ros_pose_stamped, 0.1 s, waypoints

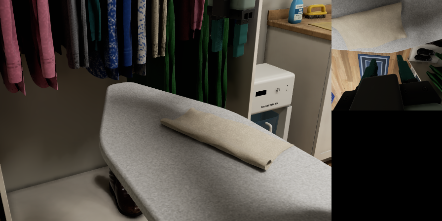R 323 -418 1059, 1 0 -100, 88 -48 1, 50. Camera 216 426 1272, 26 -88 -40, -96 -29 0
pose: {position: {x: 0.3226, y: -0.4180, z: 1.0586}, orientation: {x: 0.861, y: 0.509, z: 0.003, w: 0.003}}
gripper: {position: 0.0500}

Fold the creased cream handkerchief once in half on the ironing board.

pose: {position: {x: 0.3142, y: -0.4148, z: 1.0639}, orientation: {x: 0.861, y: 0.509, z: 0.003, w: 0.001}}
